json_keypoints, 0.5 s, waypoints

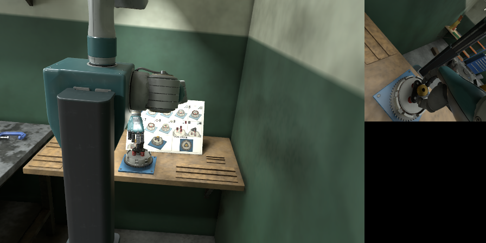R 517 -47 108, 0 1 -100, -96 -27 0, 36, tips 15 21 125, 24 72 125, 7 72 126, -10 40 66, -22 40 59. Base. Camera -720 -205 757, 92 -3 -38, 0 -100 9
{"arm": {"points": [517.2, -48.2, 228.3, 543.8, -39.8, 108.3, 489.9, -54.7, 108.4], "thumb": [15.2, 21.0, 124.6], "index": [23.8, 72.2, 125.2], "middle": [6.5, 71.6, 125.6], "ring": [-9.9, 40.3, 65.7], "little": [-21.5, 39.5, 59.1]}, "base": [0.0, 0.0, 0.000]}

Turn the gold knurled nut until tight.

{"arm": {"points": [517.4, -48.0, 228.3, 530.6, -42.5, 108.3, 505.2, -55.7, 108.3], "thumb": [16.2, 41.9, 119.9], "index": [23.0, 61.5, 123.5], "middle": [5.5, 59.7, 122.8], "ring": [-9.9, 40.3, 62.7], "little": [-20.5, 39.5, 56.1]}}
